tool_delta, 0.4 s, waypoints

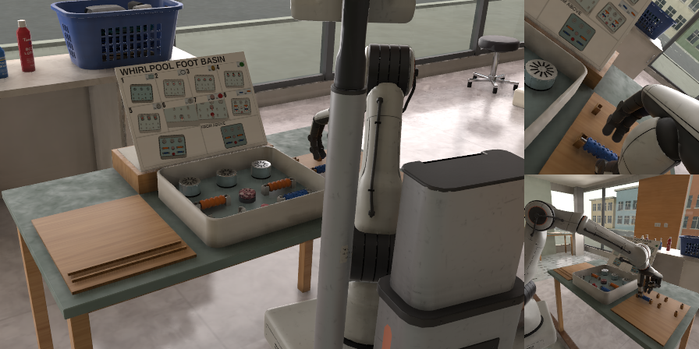R 203 696 1643, -2 100 2, -53 -3 85, 40, tips 21 36 177, 34 97 178, 9 97 178, -14 57 94, -31 56 84. Base. Camera 754, 1 42 91, 100 -2 0

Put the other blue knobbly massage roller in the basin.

R497503530500499500500t500500500i500499500m500500500r500500500l500501499 B500500500
